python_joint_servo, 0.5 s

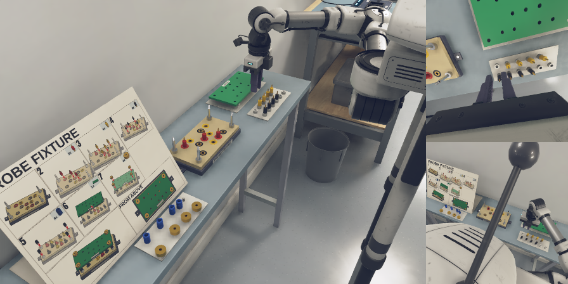R joints 81 99 -79 123 -76 94 -137, 614 -123 103, 1 0 -100, 0 -100 0, 20. Torso joints 631. Base. Camera 176 874 710, 41 -67 -61, -86 -51 -1
arm.servo_j([1.416, 1.734, -1.376, 2.150, -1.332, 1.637, -2.387])
arm.gripper.move(0.020)
torso.move(0.631)
base.move(0.000, 0.000, 0.000)

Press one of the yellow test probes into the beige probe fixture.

arm.servo_j([1.487, 1.664, -1.515, 2.167, -1.466, 1.561, -2.464])
torso.move(0.628)
